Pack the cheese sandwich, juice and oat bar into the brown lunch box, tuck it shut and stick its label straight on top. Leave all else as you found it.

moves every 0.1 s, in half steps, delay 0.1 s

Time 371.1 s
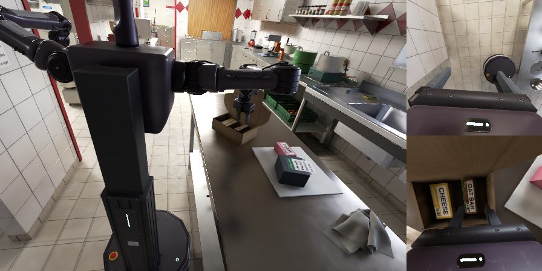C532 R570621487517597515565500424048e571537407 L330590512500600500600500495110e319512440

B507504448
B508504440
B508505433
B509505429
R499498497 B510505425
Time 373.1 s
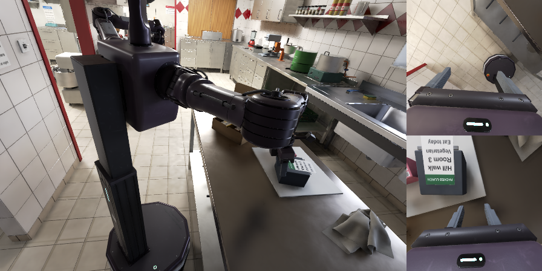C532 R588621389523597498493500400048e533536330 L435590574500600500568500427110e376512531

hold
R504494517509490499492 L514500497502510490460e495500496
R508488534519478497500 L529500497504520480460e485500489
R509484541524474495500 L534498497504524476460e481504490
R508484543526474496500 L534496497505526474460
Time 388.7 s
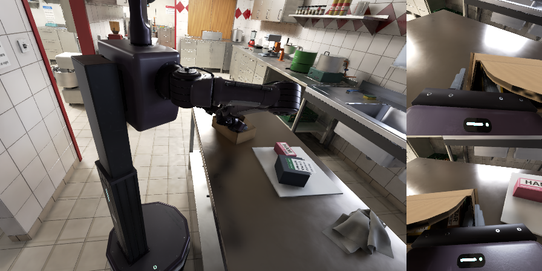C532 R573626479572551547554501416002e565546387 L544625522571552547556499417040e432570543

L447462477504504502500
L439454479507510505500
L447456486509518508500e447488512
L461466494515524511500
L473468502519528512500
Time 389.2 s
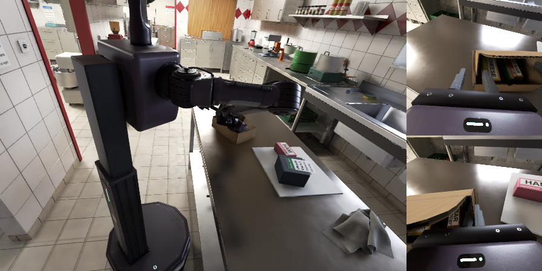C532 R573626479572551547554501416002e565546387 L530615517573553543547506412040e421568545

L475470502519528512500
L472472504517528511500
L472472504517528511500
L475470502519528510500
L478470500520528509500
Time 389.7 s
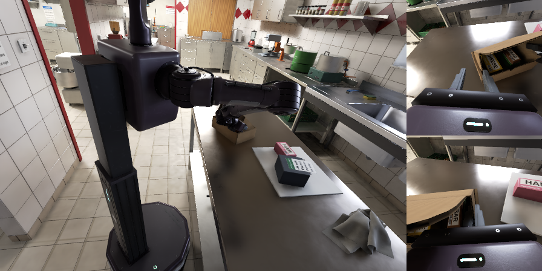C532 R573626479572551547554501416002e565546387 L523607518577555532520526406040e409561548

L482474497518528508500
L487476495518530508500
L492476488518530508500
L496476483519528506500
L502478479520528504500
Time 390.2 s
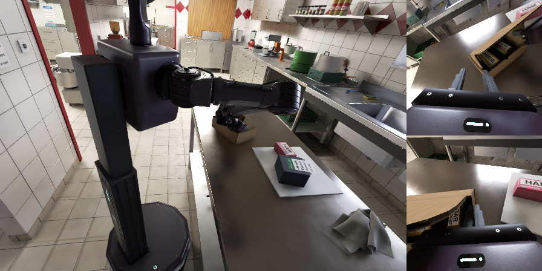C532 R573626479572551547554501416002e565546387 L520600517580556520492544410040e401554548

L508482477520530504500
L512482472520530504500
L516482468521528502500e523488508
L519484465521528502500e533486505
L523484462519530501500e533490505
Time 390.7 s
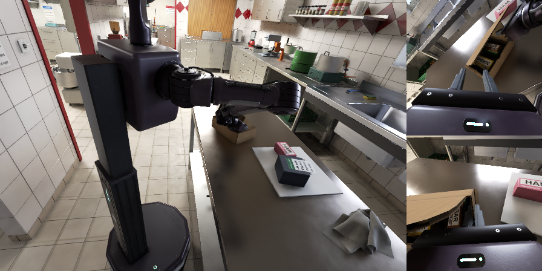C532 R573626479572551547554501416002e565546387 L523595510582556509467559426040e403551548

L523482460520530500500e533492503
L523482460520528498500
L522484459520528498500
L522486459520528498500
L517486464516526498500
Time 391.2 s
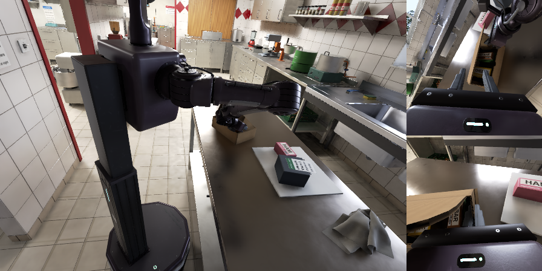C532 R573626479572551547554501416002e565546387 L530591499583556497450571451040e412549549

L513488469514520497500
L508492482510512498500
hold
hold
hold
hold
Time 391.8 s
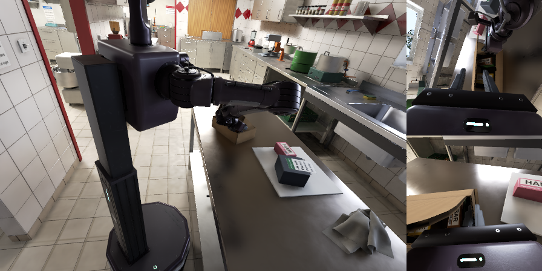C532 R573626479572551547554501416002e565546387 L533589494583555491445576464040e417547549

hold
R503500499 L502498501
hold
hold
L509516504501502498497
L519532510502504494500
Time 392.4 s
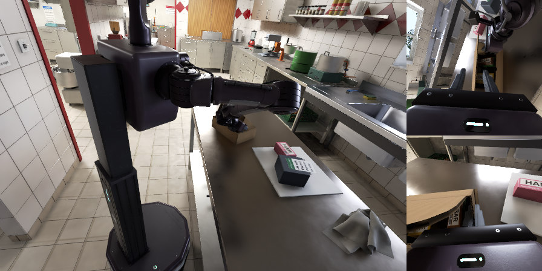C532 R573626479572551547554501416002e565545387 L534589495583555491446576464040e417548549

L529538512
L534534512501500498497e523514497
L533528510
L525522508500500500497
L512512503
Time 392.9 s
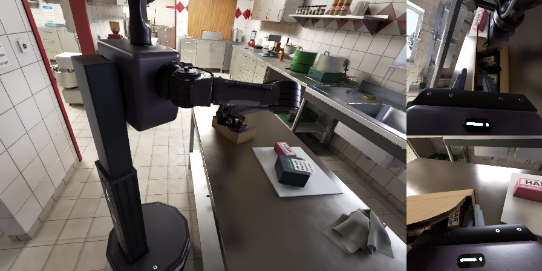C532 R573626479572551547554502416002e565545387 L542599498584554490447577466032e421552549

hold
hold
R501500498500500500540 L498498499500500500497
R499500497500500500540
R499498497500500500540 L498498499500500500497
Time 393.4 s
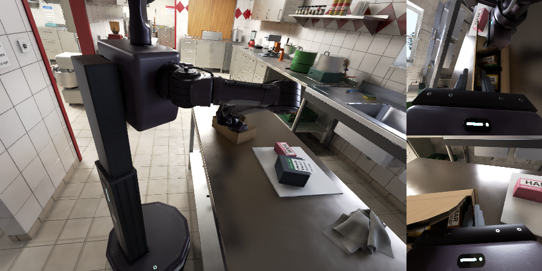C532 R573626479572551547554501416002e565545388 L543600499584554490446577466029e422553548

R498498499500500500540
R498500499502500501540 L498498499500500500497
R498498499502500501540
R498498499500500500540 L496500498500500500497
R496498498500500500540
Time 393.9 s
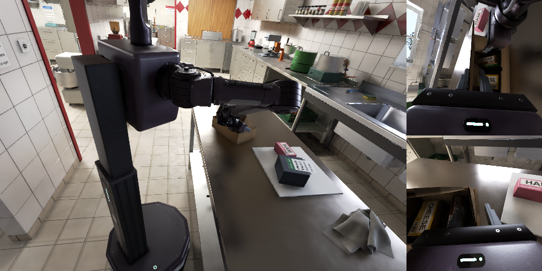C532 R574626479572551548554502416056e565544387 L543600499584554490446577466020e422553548

R498498499501502498537 L496500498500500500497
R498498499
R498500499500500500500 L498500499500500500497
R498498499
L498500499502500501497
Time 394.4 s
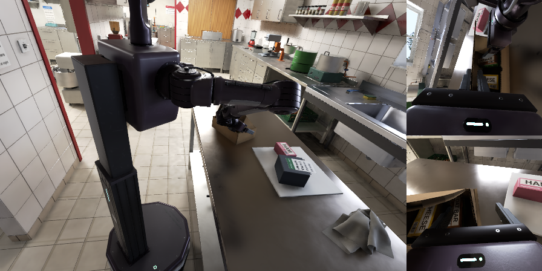C532 R574626479572550547554502416100e565545388 L543600499584554490446577466014e422553548

hold
L498498499500500500497
hold
L496498498500500500497
hold
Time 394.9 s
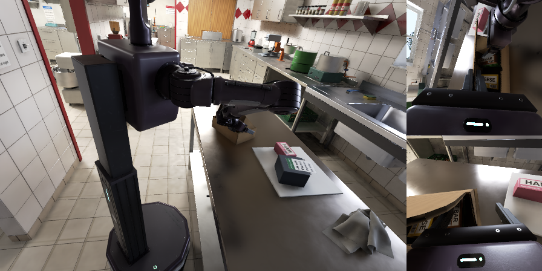C532 R574626479572550547554502416100e565545388 L543600499584554490446577466003e422553548

L496500498
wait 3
R495496496
R478484484 L498500499
R463472469
R460464451498500504500
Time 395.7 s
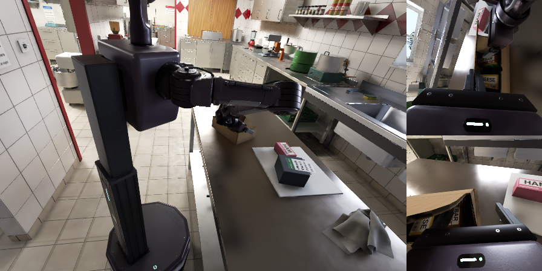C532 R572624478572551547554502416100e565545386 L543600499584554490447577466002e422553548

R470462437496498509500
R502468423492496518500
R532476418489496526500
R547484431489496532500
R547488455488496534500 L498500499503500499500
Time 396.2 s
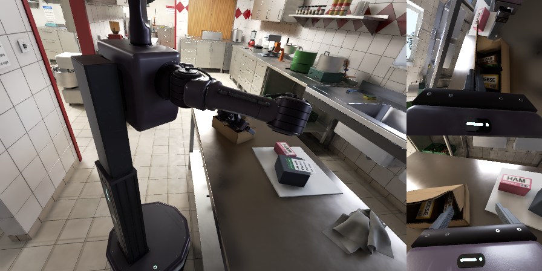C532 R569616460564562546556504417100e557547358 L543600499584554490447577466002e422553548

R549486486486496533500 L498504499507502490500
R551484513485498535500e526474541 L498506499512502481500
R551484528485498535500 L496508498516500477500
R551484534484496532500 L496508498518500473500
R547486537484496532500 L496508498519500471500
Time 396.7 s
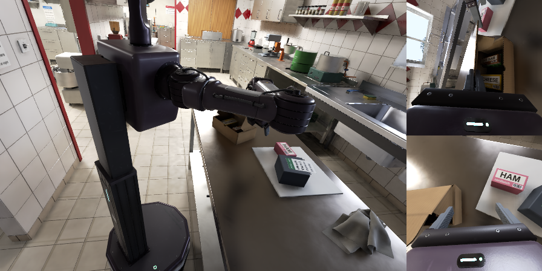C532 R584612457538584538556512418100e557542357 L543601498590544494456585472002e419558548

R545484543486496533500 L496506498520500469500
R537488557486496533500 L498506499520500469500e507536490
R527492570486498533500 L500506500520500469500
R511500587486498527500e511482648 L499506502520498467500
R495508600489498521500e494478658 L499506502520498467500
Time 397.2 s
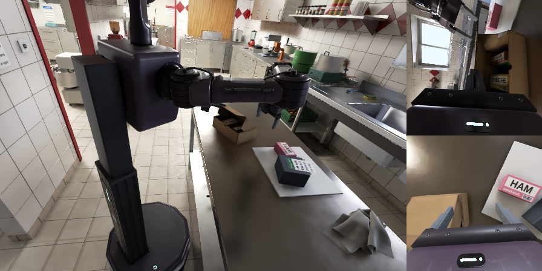C532 R595609472508596526554518418100e565536385 L542604498598520499480597488002e418567546

R483512601490498518500e477482657 L500506504518500468500
R478512599494498515500e461494653 L500506504518500468500
R468516597496500509500e450506638 L501506503520498469500
R457522592498500506500 L502506501520498469500
R447526584 L502506501520500469500
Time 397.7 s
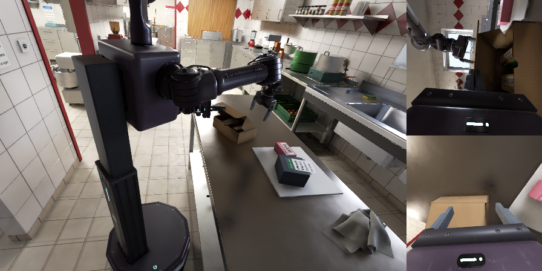C532 R590613499491598517553520417100e557533424 L543606499600491500509599506002e422579541

R445532572500500500500 L502504501517500470500e529532473
R461552551 L500504500515498476500
R481570529 L501502498511498483500
R492568508 L501500498507500490500
R495556496
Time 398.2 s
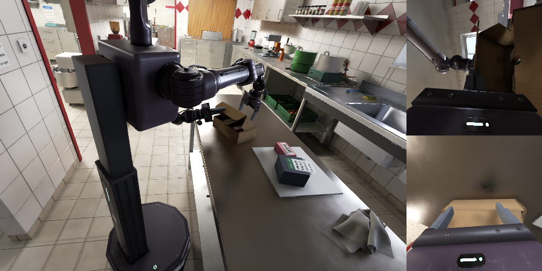C532 R580626517489598516553520417100e544543444 L544608499595469497531593520002e428587535

R495544491
R495534491
R497516492
R494504493
hold
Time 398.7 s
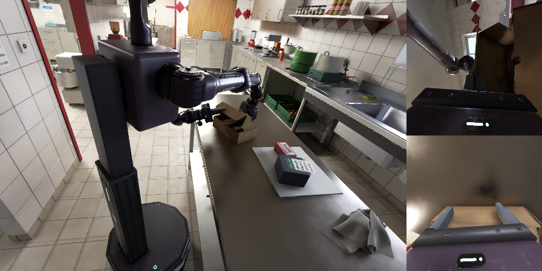C532 R580638517489598517553520417100e542551446 L544608500595468497532592521002e428587535

hold
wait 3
L502496496
hold
hold
hold
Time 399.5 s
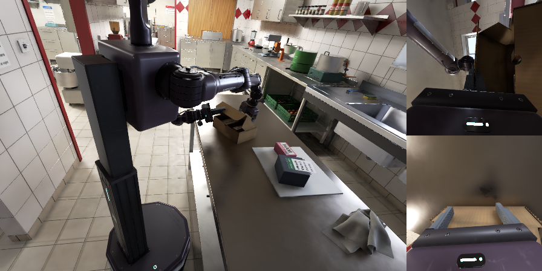C532 R580637517490598517553520417100e542550446 L544608499595468497532592521002e428587535

L499498497501500498540
L499498497501500498540
L497498497501500498540
L497498497501500498540
L499502497501500498538
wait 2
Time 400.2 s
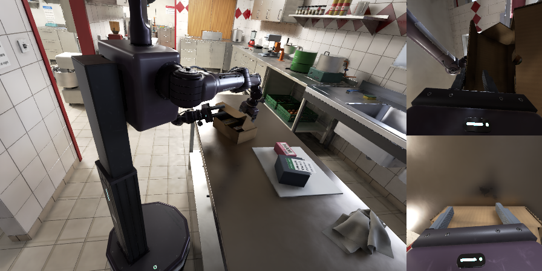C532 R580637517490598517553520417100e542551446 L544608499594467497533592521043e429588534

L499498497
hold
hold
hold
R493500491
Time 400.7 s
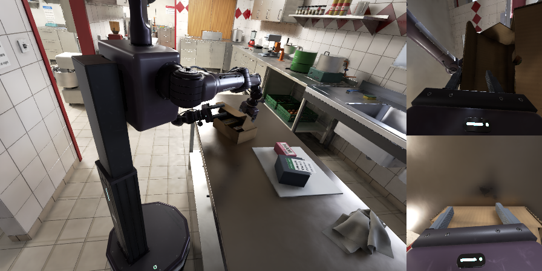C532 R580638517490598517553520417100e542551446 L544608499594467497533592521055e429588534

R491500490
R491500490
R491500490 L501502498498500506500
R489500491 L503512499491500516500
R491498492 L505522498485502526500
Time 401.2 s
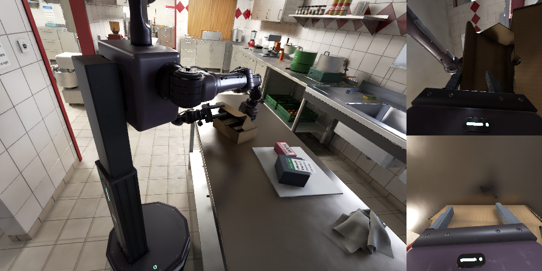C532 R579638517490598517553520417100e544550444 L544609499595470497530593520055e428588535

L507528499481502529500
L505528498482500532500e496476516
L504526495482500532500
L502526496482502533500
L499524497480502533500
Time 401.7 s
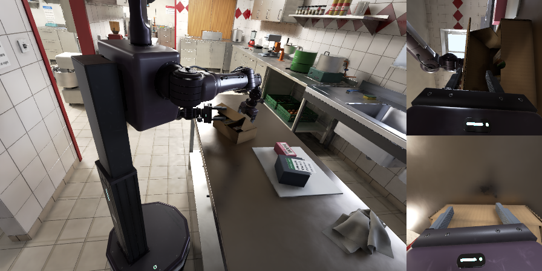C532 R578638516490598517553520418100e545549443 L545615499600496499504600502056e425582539

L498520499482500533500
L499518497482500533500
L497518497480500533500
L499516497480502533500e500462515
L498518499482502533500
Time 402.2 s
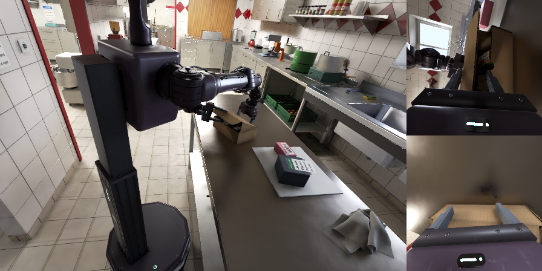C532 R579638516490598517553520417100e545549443 L544620498597524496476596484055e421575543

L500524500482500533500
L498534499482498532500
L498542499488498523500
L498546499493498517500
L498540499
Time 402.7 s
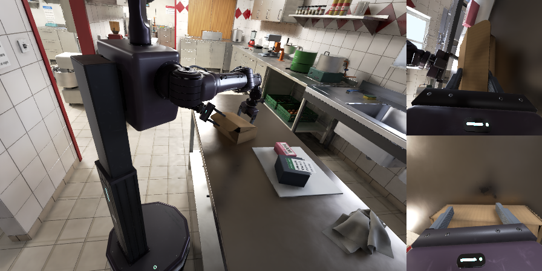C532 R579637516491598517552519417100e545549443 L541627496589545490455584471055e421569545

L500528500498500506500
hold
L504504502
hold
hold
L492488494503498499500
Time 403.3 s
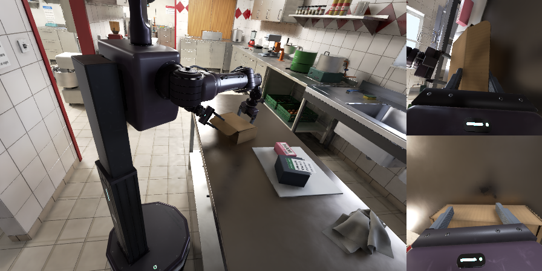C532 R579637516491598517552519417100e545549443 L540632495587547489452582470055e421571544

L478476486503498497500e491490505
L467468475503498497500
L465462474504498495500
L466460477506500492500
L468458478507500490500
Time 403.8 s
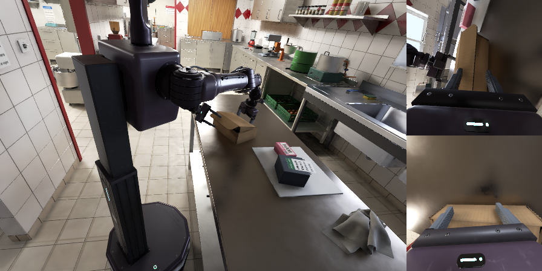C532 R578638516490598517553520417100e545549443 L533624491589545493455585472055e417569545

L470456479507500488500
L475452481508500486500
L481448488511500485500
L487448490511500485500e493496501
L493456495507500488500e499492502
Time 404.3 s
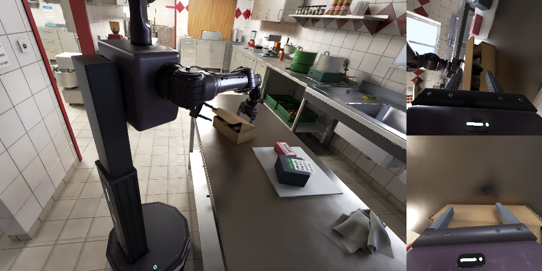C532 R578638516490598517553520417100e545549443 L527611487594534496465592479055e411569545

L500466500504500491500
L501480498502500494500
hold
hold
L499500497
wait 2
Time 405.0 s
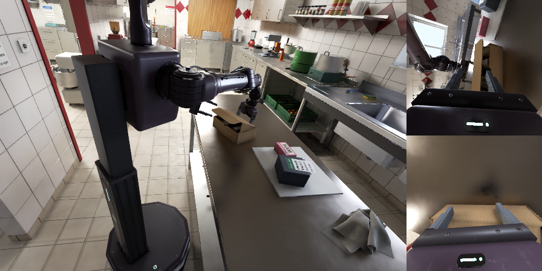C532 R578638516490598517553520417100e545549443 L527605487596529497471594482055e410568546

hold
L499502497
hold
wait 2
L507506505505500493469
L514512513507500488500
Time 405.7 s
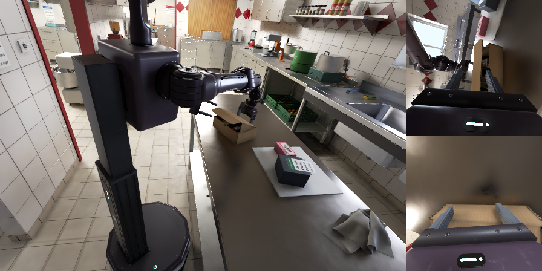C532 R578638516490598517553520417100e545549443 L527606487596529497471594483055e410568546

L514514513507498488500
L512512512507498490500
L507506505503500493500
L500502500502500496500
L499500497
